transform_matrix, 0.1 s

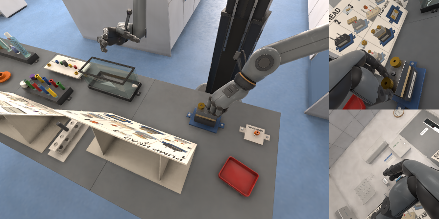R 473 -253 1077, 30 94 16, 84 -34 42, 96, tips 17 -13 122, 29 106 123, 6 107 125, -18 107 121. L 433 130 890, 0 2 -100, -88 47 1, 12, tips 17 -28 124, 25 -68 125, 6 -44 75, -13 -41 67. Base. Camera 783 196 1420, -39 -37 -85, -58 81 -8
right matrix: -0.451 0.842 0.295 0.473 -0.014 -0.337 0.941 -0.253 0.892 0.420 0.164 1.077; gripper: 0.096; thumb: 0.017 -0.013 0.122; index: 0.029 0.106 0.123; middle: 0.006 0.107 0.125; ring: -0.018 0.107 0.121
left matrix: -0.471 -0.882 -0.004 0.433 -0.882 0.471 0.016 0.130 -0.012 0.012 -1.000 0.890; gripper: 0.012; thumb: 0.017 -0.028 0.124; index: 0.025 -0.068 0.125; middle: 0.006 -0.044 0.075; ring: -0.013 -0.041 0.067
base: 0.000 0.000 0.000

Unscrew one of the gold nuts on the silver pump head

right matrix: -0.451 0.842 0.295 0.473 -0.014 -0.338 0.941 -0.254 0.892 0.420 0.164 1.077
left matrix: -0.184 -0.983 -0.010 0.434 -0.983 0.184 0.002 0.129 0.000 0.010 -1.000 0.891; gripper: 0.000; thumb: 0.019 -0.044 0.119; index: 0.024 -0.048 0.119; middle: 0.006 -0.044 0.072; ring: -0.013 -0.041 0.064
